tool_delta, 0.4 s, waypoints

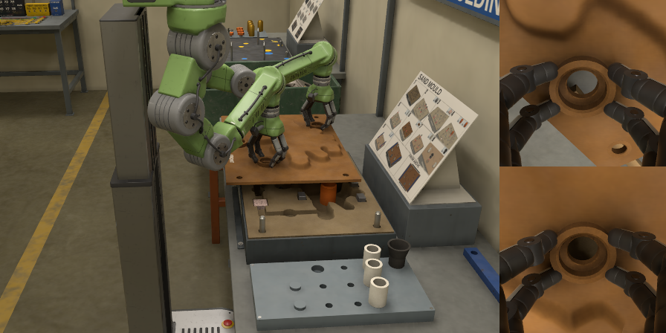R 53 713 1533, -3 100 3, -85 -4 53, 40, tips 18 -28 146, 18 28 146, -18 28 146, -18 -27 146. L 245 713 1838, -3 100 2, -85 -4 53, 39, tips 19 27 146, 18 -28 146, -18 -28 146, -18 27 146. Base. Camera 891, 0 43 90, 100 0 0

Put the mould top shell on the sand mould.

R599372491499500500485t499535483i502450471m502450471r502548473 L599371490499500500485t500463483i502549473m502550471r502451472 B500500500
